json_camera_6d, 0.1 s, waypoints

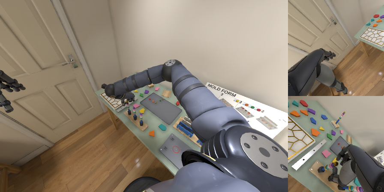R -118 50 702, 0 73 68, 57 -56 60, 12, tips 17 28 106, 17 66 108, 7 44 72, -10 41 62, -22 40 56. L -441 3 327, 0 73 69, 51 59 -62, 96, tips 15 12 123, 21 -106 124, 4 -106 125, -13 -107 122, -28 -104 102. Base. Head -31 44. Camera 666, 0 -73 -69
{"right": {"position": [-0.118, 0.050, 0.702], "rotation": [-0.819, -0.390, 0.421, 0.574, -0.562, 0.596], "gripper": 0.012, "thumb": [0.017, 0.028, 0.106], "index": [0.017, 0.066, 0.108], "middle": [0.007, 0.044, 0.072], "ring": [-0.010, 0.041, 0.062], "little": [-0.022, 0.040, 0.056]}, "left": {"position": [-0.441, 0.003, 0.327], "rotation": [0.859, -0.353, 0.371, 0.513, 0.590, -0.624], "gripper": 0.096, "thumb": [0.015, 0.012, 0.123], "index": [0.021, -0.106, 0.124], "middle": [0.004, -0.106, 0.125], "ring": [-0.013, -0.107, 0.122], "little": [-0.028, -0.104, 0.102]}, "base": [0.000, 0.000, 0.000], "head": [-0.538, 0.759]}

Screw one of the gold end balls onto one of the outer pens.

{"right": {"position": [-0.118, 0.050, 0.703], "rotation": [-0.934, -0.242, 0.263, 0.357, -0.642, 0.679], "gripper": 0.012, "thumb": [0.017, 0.028, 0.106], "index": [0.017, 0.066, 0.107], "middle": [0.007, 0.043, 0.073], "ring": [-0.010, 0.041, 0.063], "little": [-0.022, 0.040, 0.058]}, "left": {"position": [-0.442, 0.003, 0.327], "rotation": [0.858, -0.353, 0.372, 0.513, 0.590, -0.624], "gripper": 0.096, "thumb": [0.015, 0.012, 0.123], "index": [0.021, -0.106, 0.124], "middle": [0.004, -0.106, 0.125], "ring": [-0.013, -0.107, 0.122], "little": [-0.028, -0.104, 0.102]}, "base": [0.000, 0.000, 0.000], "head": [-0.535, 0.760]}
